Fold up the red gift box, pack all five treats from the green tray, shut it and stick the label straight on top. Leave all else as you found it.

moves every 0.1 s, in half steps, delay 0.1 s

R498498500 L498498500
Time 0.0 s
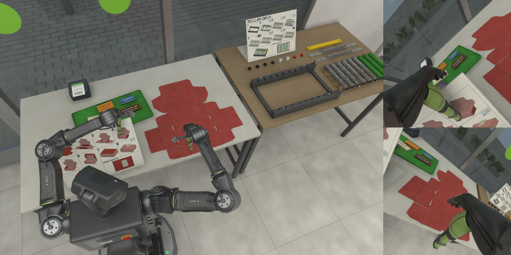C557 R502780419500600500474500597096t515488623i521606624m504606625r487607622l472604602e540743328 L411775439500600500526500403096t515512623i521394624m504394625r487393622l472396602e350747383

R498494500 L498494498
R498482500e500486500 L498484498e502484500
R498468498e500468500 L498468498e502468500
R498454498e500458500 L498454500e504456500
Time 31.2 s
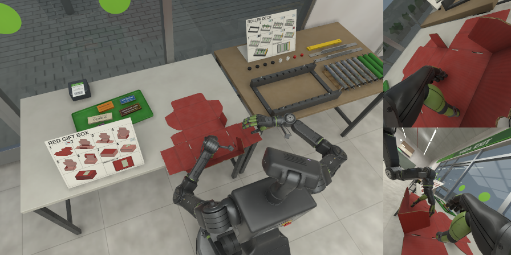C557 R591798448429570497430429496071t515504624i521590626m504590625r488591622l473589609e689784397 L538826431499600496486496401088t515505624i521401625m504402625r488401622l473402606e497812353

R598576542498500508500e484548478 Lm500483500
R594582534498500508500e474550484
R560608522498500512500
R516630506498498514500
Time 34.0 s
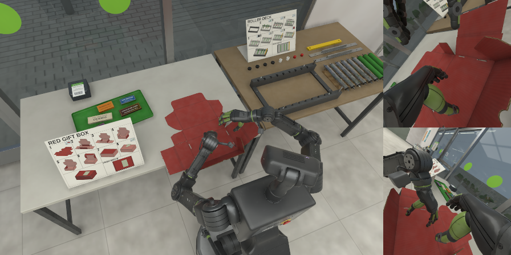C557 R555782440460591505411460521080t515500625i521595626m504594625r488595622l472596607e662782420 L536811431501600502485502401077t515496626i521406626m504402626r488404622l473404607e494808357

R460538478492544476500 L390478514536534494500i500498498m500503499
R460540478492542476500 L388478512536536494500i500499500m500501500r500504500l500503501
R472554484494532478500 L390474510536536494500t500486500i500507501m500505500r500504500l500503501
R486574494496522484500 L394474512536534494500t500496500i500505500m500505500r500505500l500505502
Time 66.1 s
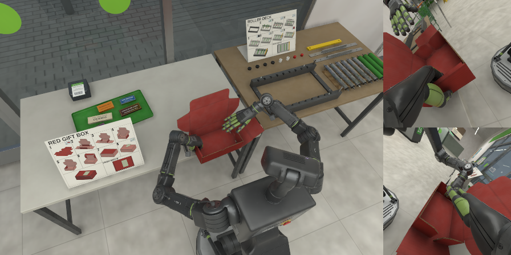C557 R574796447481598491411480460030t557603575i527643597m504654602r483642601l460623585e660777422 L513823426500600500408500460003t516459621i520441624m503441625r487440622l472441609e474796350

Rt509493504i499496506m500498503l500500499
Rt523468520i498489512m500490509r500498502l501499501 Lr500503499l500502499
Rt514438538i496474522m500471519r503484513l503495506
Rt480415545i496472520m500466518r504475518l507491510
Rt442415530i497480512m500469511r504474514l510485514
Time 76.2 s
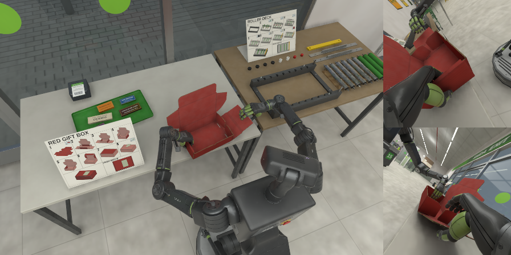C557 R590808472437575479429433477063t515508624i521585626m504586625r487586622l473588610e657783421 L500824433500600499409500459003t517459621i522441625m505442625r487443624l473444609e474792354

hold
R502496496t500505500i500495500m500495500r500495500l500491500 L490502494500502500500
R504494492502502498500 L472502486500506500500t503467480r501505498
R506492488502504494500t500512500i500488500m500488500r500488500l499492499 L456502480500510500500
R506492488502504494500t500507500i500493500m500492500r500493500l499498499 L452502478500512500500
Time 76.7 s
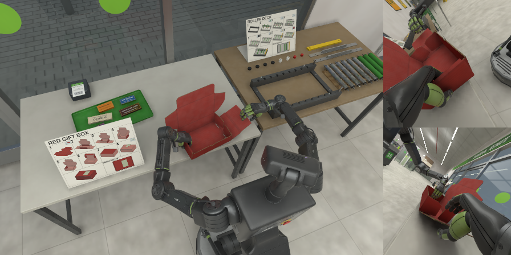C557 R591807471438576480428435477050t515514625i521579626m504579625r487580622l473578610e660783420 L495824431500600499407500463002t517459621i522440625m505442625r487443623l474444609e472791353

R506494488502502494500t500509499i500495499m500498499r500494500l500498500 L452502478502512500500t503468480i498519492r501503499l499502499
R506492488502502494500t500502500i500495500m500496500r500495500l500496500 L452500480500510500500
R504504490502502494500t500510500i500495500m500492500r500495500l500490500 L462500484500508500500
R502526494502502496500t500501500i500499500m501500500l500496500 L480500490
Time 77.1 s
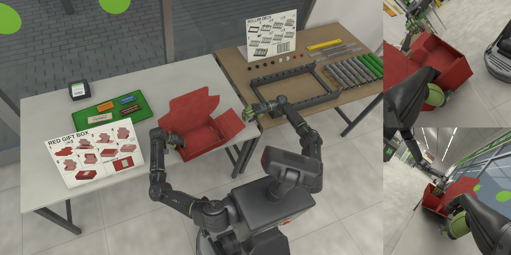C557 R592807469441579482425438478037t515521624i521572625m504574625r487572622l472575609e664782418 L487824428500600499405500469002t518458621i522440625m505442625r488444623l473446609e470789352

R498542496t501515497i500492499m500497499r500495500l500496500
R498546496500500498500t500504500i500495500m500495500r500495500l500497500
R500536496t500502500m500496500e492506500
Ri500499500m500496500 Lr500501500
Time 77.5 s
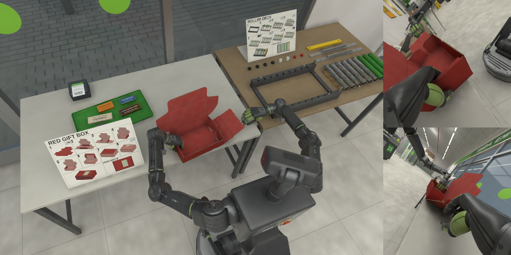C557 R592816469442580483423440478021t516531624i521566625m504568625r487566622l472568609e663785417 L485824427501600500405501470002t518458621i522440625m505442625r488444623l473446608e470788351

R500500500502500500500t500508498i500495499
Rt502521493i500489496m500495498
Rt500502500i500499500m500499500
R486500500500496500500t499492503i500505502m500501501 Lt502468481r499500500
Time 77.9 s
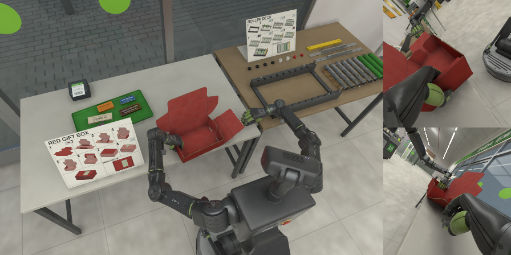C557 R592817469442580483423440477004t516542620i521558623m504564624r487566622l472567609e663785417 L485824427501600500405501470002t518458621i522440625m505442625r488444623l473446608e470788351

R464502502500490502500t499486504m500501501
R452496502498488504500t499487502i500508501m500506501r500505500l500506500
R454480498498492504500
R462468496498496504500t500489500i500510500m500510500r500510500l500510500 Lt502470482i498518493m499512494r501505497
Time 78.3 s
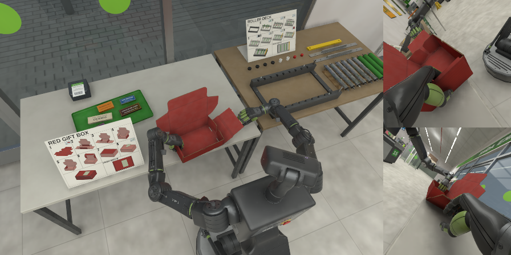C557 R585817470442578478426438473026t515526624i521568626m504568625r487568622l472570609e655785421 L485824427501600500405501470002t518458621i522440625m505442625r487444623l473446608e470788351

R468464494498496506500t500491500i500509500m500510500r500509500l500509500
R464466494498496510500t500492500i500508500r500508500l500508500
R456468492496496514500t500486500i500514500m500514500r500514500l501511500
R448474492492494518500t500492500i500508500m500508500r500508500l500507500
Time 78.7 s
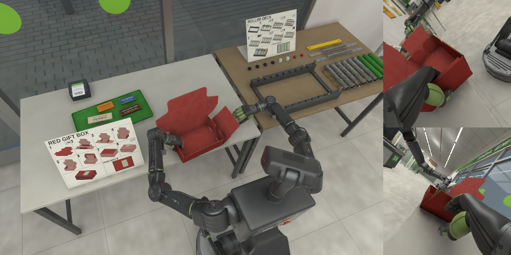C557 R577810469438575475431433472048t515516625i521578626m504578625r487579622l472581610e650784423 L485824427501600499405501470002t518458621i521439625m503442625r487445622l473446608e470788351

R442480490490492522500t500483500i500516500m500515500r500516500l500514496
R434480482492492520500t500494500i500506500m500507500r500506500l500506498
R428476470496490512500t501492499i500508499m500511499r500508499l500507497e454498504 Lt501469481i499519492m502513494r501503499
R424480462498490504500t501502499i500498499m500501499r500498499l500498501e462496504
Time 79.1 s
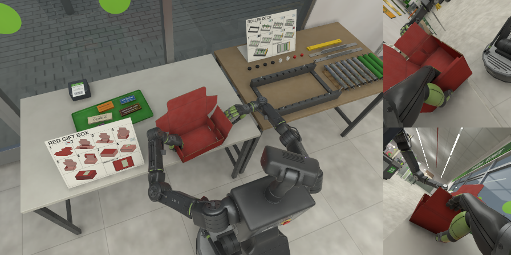C557 R563805466430563467443423473076t515501625i521592626m504592626r487593622l472594607e639785424 L485824427501600499405501470002t518458621i521439625m503442625r487445622l473446608e470788351

R424488462502492498500t500502500m500498500
R424498460504496492500m500495500l500498501
R428502460506498488500i500499500
R440512464512500478500
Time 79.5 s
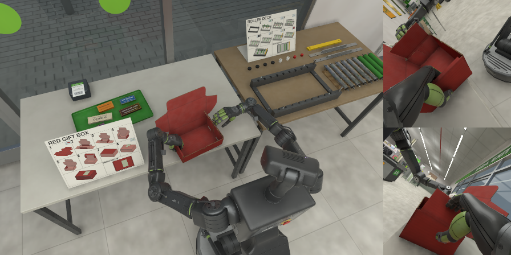C557 R547803458434566465442425469072t515503625i521589625m504591625r487592621l472593608e632785424 L485824427501600499405501470002t518458621i520440625m505442625r488445622l473446608e470788351

R458524476522500460500
R478540488524500458500t500504500i500496500m500496501r500495500l500495501 Lr500502500
R492556492514502474500e494492504
R502556496512502480500t500510499i500488500m500488500r500487500l500488501
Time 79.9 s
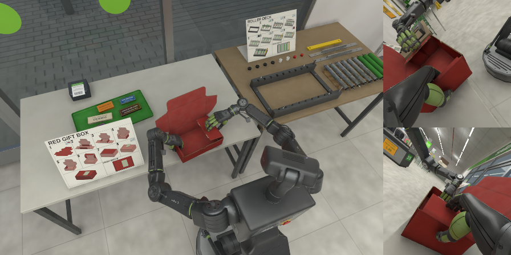C557 R539812454454585475425447460069t515505625i521588625m504589625r487588621l472589609e630783425 L485824427501600500405501470002t517458621i520440625m505442625r487445623l473446608e470788351

R506534500518500470500t501500500i500499500m500500499r500495500l500496500 L502500500500500502500r500501500
R506518502522500460500t501505500i500497500m500501499
R508514502522500458500t500506500i500495500m500499500r500499500l500502500 Lm500513493r500499500
R508520502520500464500t500509500m500495500r500499500l500496500
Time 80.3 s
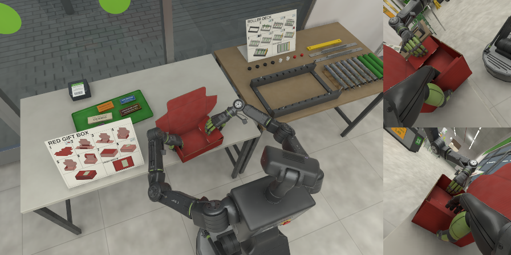C557 R541818455474595486416470455062t515509624i521585625m504587625r487583621l472584609e629779427 L485824427500600500405500470002t518458621i520440625m505442625r487445623l473446608e470788351

R506526502514500472500
R506522502508500484500t500505500i500494500m500496500r500499500l500494500 Lt501470483i500519493m499512494r501507497
R506510502504500494500t500504499i500494499m500496500l500496500
R508502502502500498500t500504499i500494499m500496500l500496500 Lt500470482m500513494r500504498
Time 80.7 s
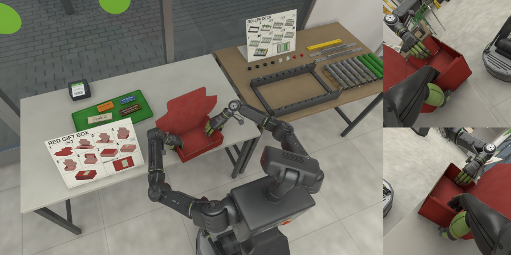C557 R543823456491599495412489453048t515517624i521579625m504581625r487581621l472578609e626775428 L485824427501600500405500470002t517458621i520439625m504442625r487445622l473446608e470788351

R506498502t500504500i500494500m500496500r500499500l500497500
R504496502t500504500i500494500m500496500l500497500 Lr500502499
R504496502t500505500i500493500
R506496502498500504500t500507499i500492499m500496500r500499500l500497500
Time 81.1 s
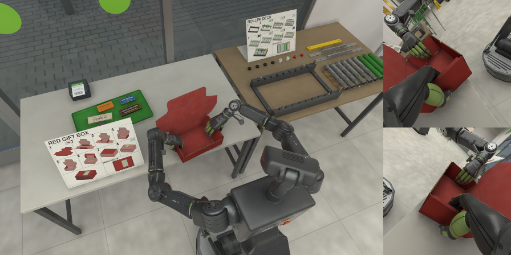C557 R543823456491599495412490453038t516523624i521575625m504577625r487580621l472574609e627775428 L485824427501600500405500470002t517458621i520439625m504442625r487445622l473446608e470788351

R506496502496500508500t500507499i500491499m500495500l500497500
R506496502494500512500t500507499i500491499m500495500r500499500l500496500
R506494502494500514500t500507498i500490498m500495499r500498500l500496500
R504496500498500504500t501508498i500490498m500495499l500496500
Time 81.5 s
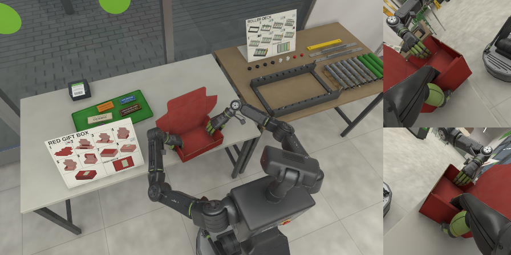C557 R544823456485599492413483454026t516530623i521570625m504572625r487579621l472570609e628776428 L485824427501600500405501470002t517458621i520439625m504442625r487445622l473446608e470788351

R498498498508500484500t501508498i500490498m500495499r500498500l500497500e488476506
R494498496516500472500t501508498r500498500l501497500
R494502496518500468500t501510497i499491498m500496499r500498500
R494504496518500466500t501512496i499491498r500498500l500498500
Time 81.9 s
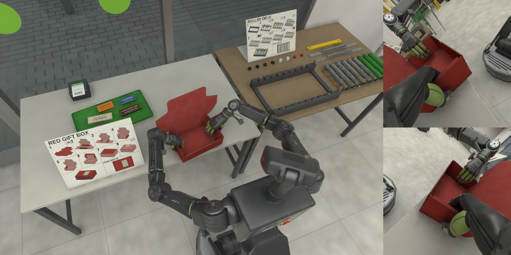C557 R543823457497600499412497453020t516532623i521566625m504568624r487577621l472566609e626773429 L485824427501600500405500470002t517458621i520439625m504442625r487445622l473446608e470788351

R496506496518500466500t501514496i499491499m500497500r500498500
R500506498512500478500t501517494i500491498r500498500
R506506500500500500500t501519493r500497500
R510508502490500518500t502521492
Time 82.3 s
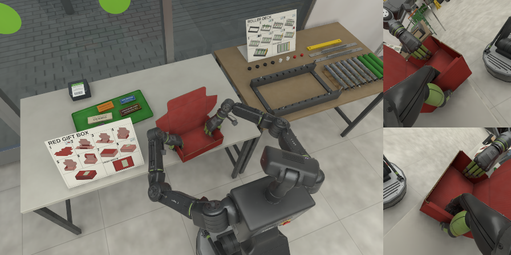C557 R543823456515599508413517454021t516530624i521564624m504566624r487574621l472565609e619767429 L485824427501600500405501470002t517458621i520439625m504442625r487445622l473446608e470788351

R510508504488500524500t502522492i500491498r500497500
R508508502490500518500i499489498m500496499r500497500
hold
Rt502522492i499484496m500493498r500497499l500498500 Lt500470482i500520492m501514493r501502500
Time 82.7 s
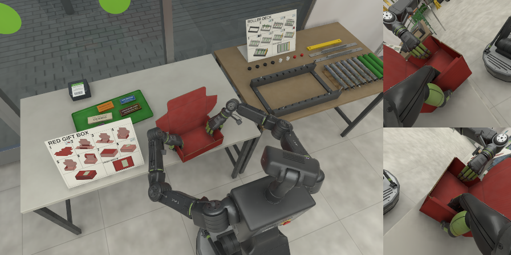C557 R543823457500600500412500453019t516533623i521566625m504568625r488570621l472565609e624771429 L485824427500600500405500470002t517458621i520439625m504442625r487445622l473446608e470788351

R502508498500500500500t502523491m500492498r500497499
Rt502525490i500483495
R502508498498500504500 Lr500499500
R504504500494500510500t503527489i499483495m501492498r500498500l501498500
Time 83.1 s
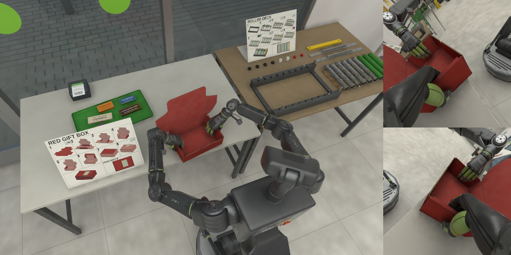C557 R543823457500600500412500453016t516533623i521564625m504565625r488567620l472563609e624772429 L485824427501600500405500470002t517458621i521439625m504442625r487445623l473446608e470788351

R504502500492500516500t503528488
R504500498490500518500t503528487i499483494m501492497r500498500l501498500 Lt500471483i499519492m501512494r501507497
R502496498490500520500t503528487i500483494m500492497r500498500l500497499
R500492496490500520500t503525488i500484494m500494498r500498500 Lm501513493r500504499
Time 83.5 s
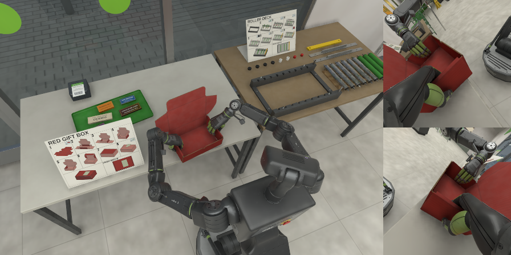C557 R544823457489599494412488454004t516540621i520558624m505560623r488565620l473562609e627775428 L485824427500600500405500470002t517459621i521440625m504443625r487446622l473446608e470788351

R498494496496500510500t503526487m500493498r500498500
R494498494506500488500t503527486i499483493r500498500e488480506 Lr500501500
R490498494516500472500r500498500 Lr500499500
R488502492520500466500i498483493m500493497r500498500
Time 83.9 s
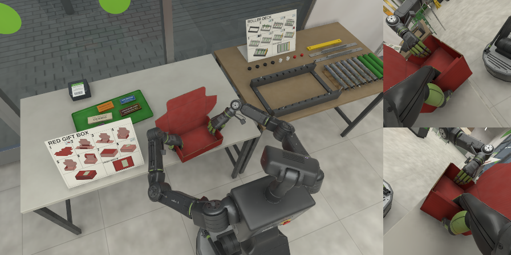C557 R544823457491599495412490453003t516540621i522558625m504559624r488563620l473561609e628775428 L485824427500600500405500470002t517459621i521440625m504443625r487445623l473446608e469788351

R492504492514500474500r500498500l500499500
R496506494502500496500 Li499518493m500512494r501505497
R500506498494500510500t503529485r500498500l500499500
R500506498 Lr501504499
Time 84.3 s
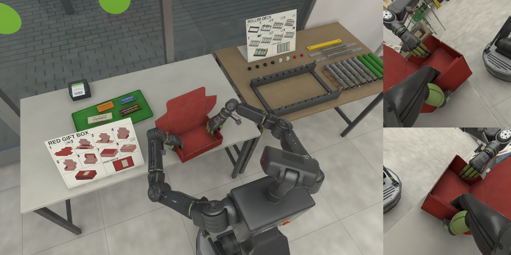C557 R544823457503600501412503453004t516539622i521557624m504559624r488561620l473560609e624770429 L485824427500600500405500470002t517459621i521440625m504443625r487446622l473446608e470788351

Lr500502500
R498506496500500502500t503528485r500498500
hold
Lr500501500
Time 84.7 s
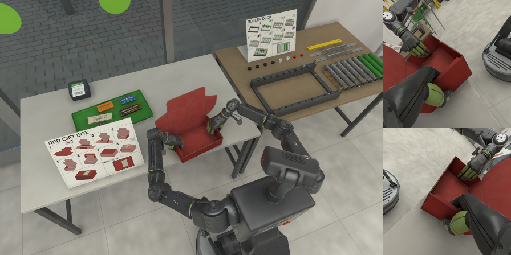C557 R544823457500600500412501453004t516539622i521557624m504559624r487560621l473560609e625771429 L485824427500600500405500470002t517459621i521440625m503443625r487446622l473446608e470788351

R498502496r500497499 L506496500
R498490496e494486498 L506482500e500482502
R498472496e494468498 L506466500i499519492r501500500e500464502
R498458496e496458498 L504454500e500456502
R498462494e496466500 L506460498e502464504
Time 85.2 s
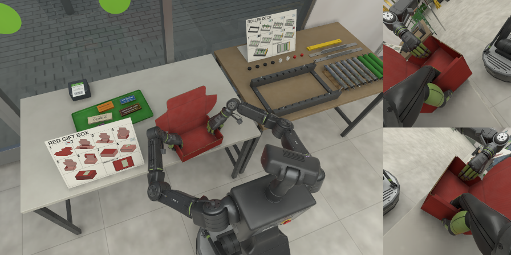C557 R544820457501600500412501453004t516539622i521557624m504559624r487559621l473560609e625766429 L485820427500600499405500470002t517459621i521440625m503443625r487445623l473446608e469782351

R498476494e494480500 L506476498e502480504
R498490496 L506490500t500470482r500502499
hold
hold
